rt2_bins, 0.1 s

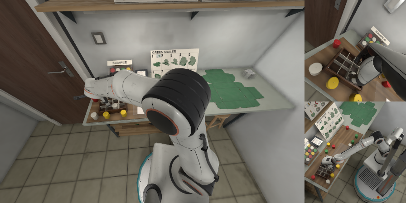R 396 556 101, -1 0 -100, 91 42 -1, 32, tips 21 29 176, 22 104 178, 8 62 105, -14 57 94, -30 56 84. Camera 13 171 697, 58 10 -81, 18 -98 0

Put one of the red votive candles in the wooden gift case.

0 133 147 129 129 127 119 193 128 128 128 128 128 128 128 128 128 128 128 128 128 128 128
